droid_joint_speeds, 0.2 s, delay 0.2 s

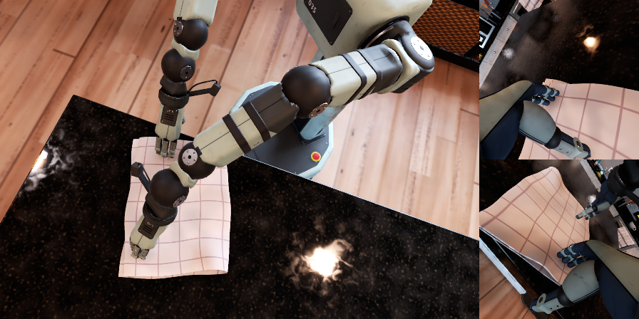R joints 116 -4 49 75 23 -13 -46, 562 99 934, -2 -3 -100, 64 77 -3, 75, tips 13 -5 104, 18 83 105, 3 83 105, -10 83 102. L joints 112 0 -6 48 10 -37 22, 702 281 939, -11 -8 -99, -85 -52 13, 81, tips 13 10 103, 18 -89 104, 3 -90 105, -10 -90 102. Torso joints 713. Camera 664 410 1765, -25 -22 -94, -89 44 13

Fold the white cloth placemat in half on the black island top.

[0.04, 0.04, 0.14, -0.12, 0.17, -0.16, -0.17, 0.09, 0.000, 0.000, 0.000, 0.000, 0.000, 0.000, 0.000, 0.000, 0.000, 0.000, 0.000, 0.000, 0.01, 0.00, 0.00, 0.01, 0.00, 0.01, 0.00, 0.00, 0.000, 0.000, 0.000, 0.000, 0.000, 0.000, 0.000, 0.000, 0.000, 0.000, 0.000, 0.000, 0.001]
